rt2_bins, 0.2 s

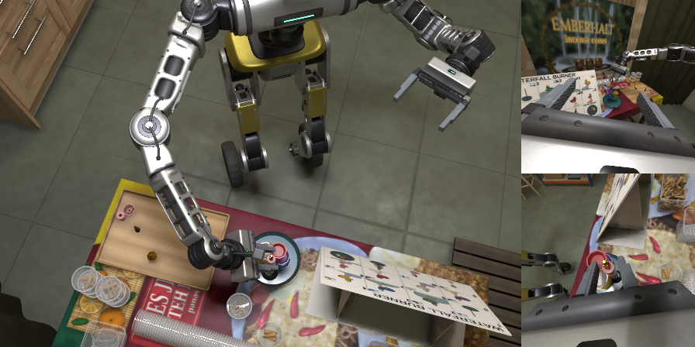R 587 -194 904, 9 68 -72, 99 -13 0, 34. L 398 200 1128, 52 -84 -13, -85 -51 -13, 110. Camera 821 -287 2070, -36 10 -93, 26 97 0

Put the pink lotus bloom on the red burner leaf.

0 127 117 138 128 128 128 175 128 128 128 128 128 128 0
